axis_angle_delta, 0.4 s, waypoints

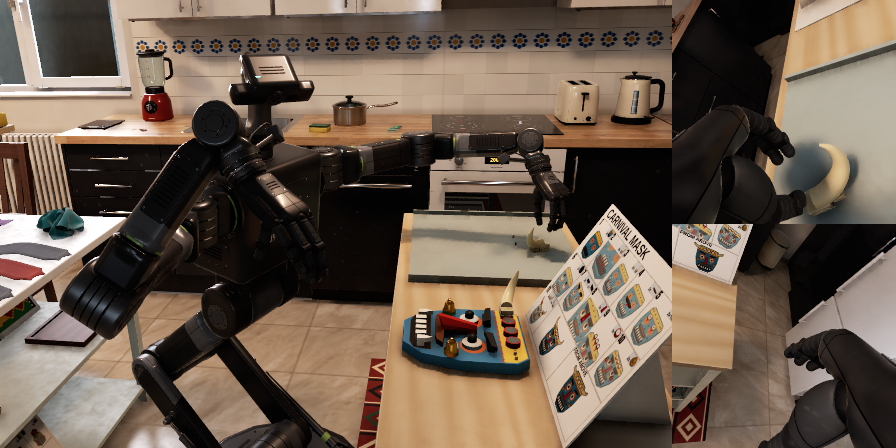R 380 -349 291, 0 0 -100, 100 0 0, 96, tips 15 -12 123, 21 106 124, 4 106 125, -13 107 122, -28 104 102. L 512 558 91, 1 0 -100, -83 55 -1, 34, tips 15 -22 124, 23 -71 125, 6 -71 125, -10 -40 66, -21 -39 60. Base. Camera 915 -985 651, -54 77 -34, 82 57 -3

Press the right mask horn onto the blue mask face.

right position: 0.0 0.0 0.0
left position: -0.2 2.3 -2.2; rotation: 0.06 0.15 -0.99 3.3; gripper: 3.4; thumb: 0.0 0.0 0.0; index: 0.0 0.0 0.0; middle: 0.0 0.0 0.0; ring: 0.0 0.0 0.0; little: 0.0 0.0 0.0
base: 0.0 0.0 0.0
